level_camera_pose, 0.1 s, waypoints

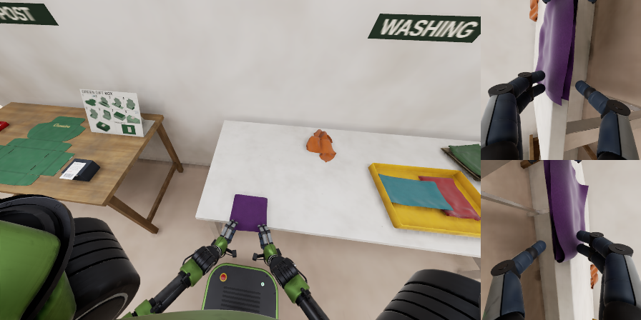R 103 868 226, -26 32 91, 4 -94 34, 47, tips 0 -32 145, 12 32 147, -12 32 147. L -33 866 245, 49 31 82, -4 94 -33, 46, tips 0 32 145, 12 -32 146, -12 -32 147. Base. Head 8 52. Camera 861, 0 79 62, 100 0 0
R526717307474532591504406534047t500500500i500500500m500500500 L492717311549531582496594467046t500500500i500500500m500500500 B500500500 E500500

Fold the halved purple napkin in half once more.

R526716308475530592505405532034t500507500i500493500m500493500 L492716313549529582496595469033t500493500i500507500m500508500 E502500
